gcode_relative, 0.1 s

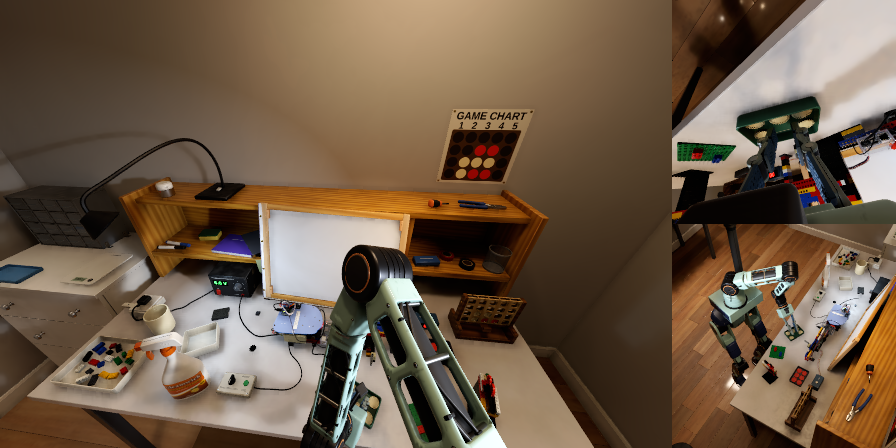R 323 225 34, 64 -10 -76, 15 99 0, 27. Base. Head 22 30. Camera 4 169 825, 80 32 -50, 38 -93 0

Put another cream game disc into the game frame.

G91 G1 X-0.2 Y0.1 Z-1.5
